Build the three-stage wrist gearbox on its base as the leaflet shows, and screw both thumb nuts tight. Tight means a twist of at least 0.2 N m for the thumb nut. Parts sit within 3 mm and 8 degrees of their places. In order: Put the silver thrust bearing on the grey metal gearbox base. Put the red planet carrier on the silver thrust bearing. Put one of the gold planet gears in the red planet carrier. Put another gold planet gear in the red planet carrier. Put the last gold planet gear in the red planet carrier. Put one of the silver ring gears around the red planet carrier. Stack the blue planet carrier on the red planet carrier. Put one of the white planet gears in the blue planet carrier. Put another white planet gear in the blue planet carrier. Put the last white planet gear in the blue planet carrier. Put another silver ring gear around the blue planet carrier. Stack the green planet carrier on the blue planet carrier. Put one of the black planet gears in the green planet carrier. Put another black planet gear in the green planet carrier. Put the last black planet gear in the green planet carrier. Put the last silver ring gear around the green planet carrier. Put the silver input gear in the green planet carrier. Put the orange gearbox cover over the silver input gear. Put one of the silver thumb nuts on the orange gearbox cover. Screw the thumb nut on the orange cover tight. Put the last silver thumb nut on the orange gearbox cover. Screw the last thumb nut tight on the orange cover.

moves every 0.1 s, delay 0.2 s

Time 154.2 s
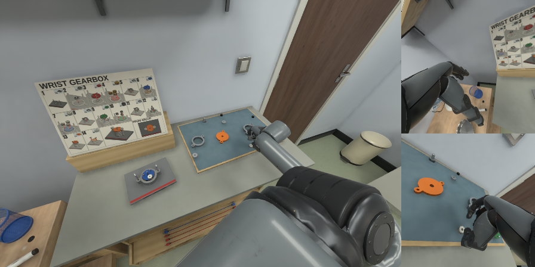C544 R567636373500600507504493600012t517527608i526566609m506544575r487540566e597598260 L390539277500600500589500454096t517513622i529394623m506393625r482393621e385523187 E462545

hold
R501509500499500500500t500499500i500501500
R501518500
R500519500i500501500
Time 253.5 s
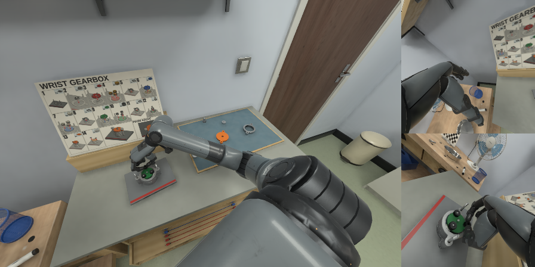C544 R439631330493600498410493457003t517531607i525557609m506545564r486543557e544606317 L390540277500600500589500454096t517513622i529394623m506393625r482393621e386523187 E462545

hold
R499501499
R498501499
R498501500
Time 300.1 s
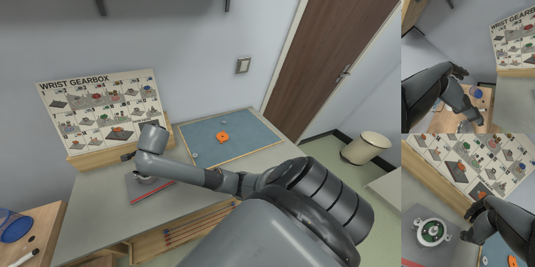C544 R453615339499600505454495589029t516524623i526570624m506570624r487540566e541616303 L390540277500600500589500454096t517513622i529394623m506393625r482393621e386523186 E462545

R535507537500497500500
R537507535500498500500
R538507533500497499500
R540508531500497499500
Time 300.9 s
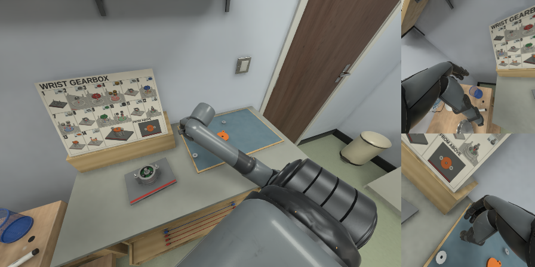C544 R485621370499600503446496584029t516524623i526570624m506570624r487540566e566611301 L390540277500600500589500454096t517513622i529394623m506393625r482393621e386523186 E462545

R546507519500497499500
R547508518500498500500
R547508518500498500500
R545511516500497499500
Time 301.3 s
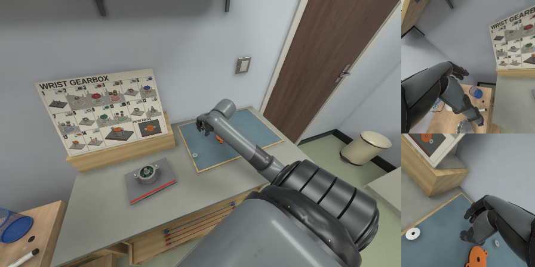C544 R505624380499600503442497581029t516524623i526570624m506570624r487540566e577608297 L390540277500600500589500454096t517513622i529394623m506393625r482393621e386523186 E462545

R541514515500497499500
R532516512500498500500
R519516507500498500500
R509513503500498499500
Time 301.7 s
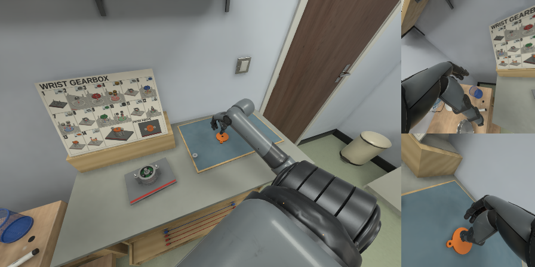C544 R525629388499600503438497579029t516524623i526570624m506570624r487540566e584604293 L390540277500600500589500454096t517513622i529394623m506393625r482393621e385523187 E462545

R503506501
hold
hold
hold
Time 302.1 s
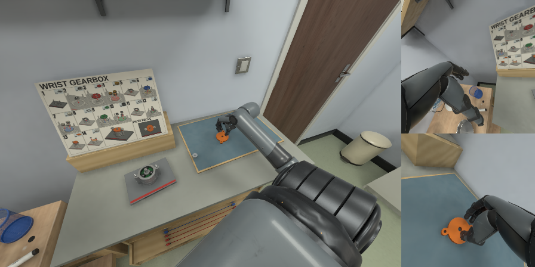C544 R530634390500600503436498577029t516524623i526570624m506570624r487540566e585604292 L390540277500600500589500454096t517513622i529394623m506393625r482393621e386523187 E462545

hold
R499503500t500497500i500503500m500503500
R499506500t500491500i501509500m500509500
R499507500t500486500i501514500m500514500
R500507500t500483500i502517500m500517500
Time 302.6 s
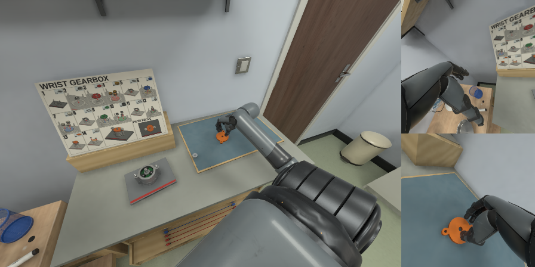C544 R530635390500600503437498577032t516523623i526571624m506571624r487540566e585604292 L390540277500600500589500454096t517513622i529394623m506393625r482393621e386523187 E462545

R500507500t500481500i502518500m500518500
R500508500t500485500i501514500m500514500
R500511500i501508500m500508500
R500513500
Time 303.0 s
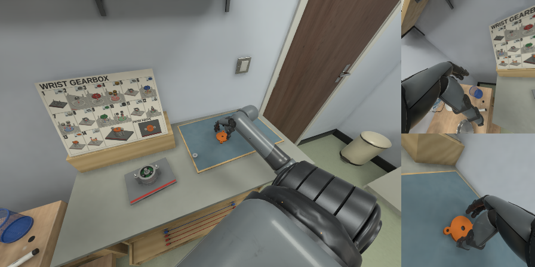C544 R530638390500600503437498577072t516503624i528592625m506591625r487540566e584605291 L390540277500600500589500454096t517513622i529394623m506393625r482393621e386523187 E462545

R500509500
hold
hold
Rt501503500i500497500m500497500
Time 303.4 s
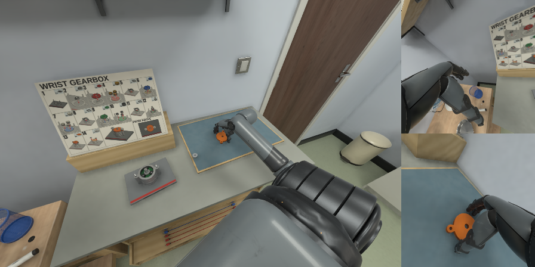C544 R530642390500600503437498577084t516496623i528597625m506596625r487540566e584606291 L390540277500600500589500454096t517513622i529394623m506393625r482393621e386523187 E462545

Rt501509500i499492500m500492500
R500501500t500504500i500499500m500499500
Rt500507501i500498500m500498500r500500499
Rt500508501i500497501m500497500r500500497
R500501500
Rt500508500i500496500r500500497
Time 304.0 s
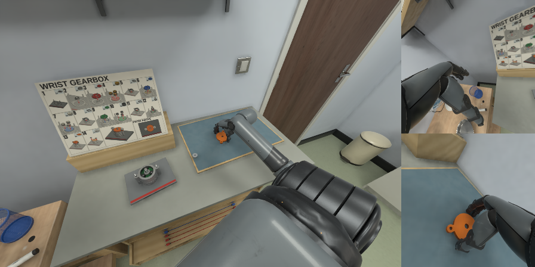C544 R530642390500600503437498577075t517501623i528593625m506593625r487540566e584606291 L390540278500600500589500454096t517513622i529394623m506393625r482393621e386523187 E462545

Rr500500497
R500501500
Rt501506500i500498500m500497500r500500497
Rt501506500i500497500m500496500
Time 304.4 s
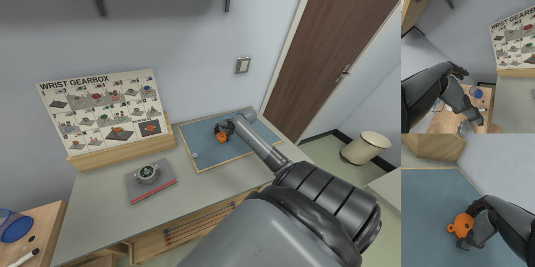C544 R530642390500600503437498577067t516505624i527588625m506589625r487540563e584606291 L390540278500600500589500454096t517513622i529394623m506393625r482393621e385523187 E462545

Rr500501498
Rt501507500i500497500r500501498
Ri500497500
Rr500501499
R501501500500501500500m500496499
R508501500500504500500
R517501500500506500500
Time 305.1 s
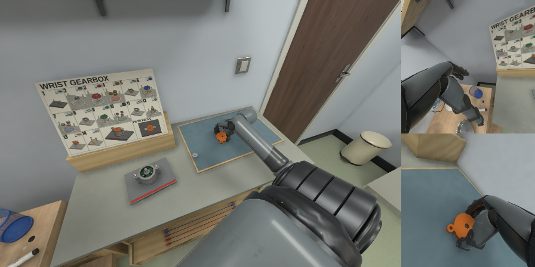C544 R530642390500600503437498577066t517505624i527588625m506588625r487541558e584606291 L390540278500600500589500454096t517513622i529394623m506393625r482393621e386523187 E462545

R524501499500507500500
R528501498500508500500
R528501498500509500500t499507500i500496500
R528501499500509500500
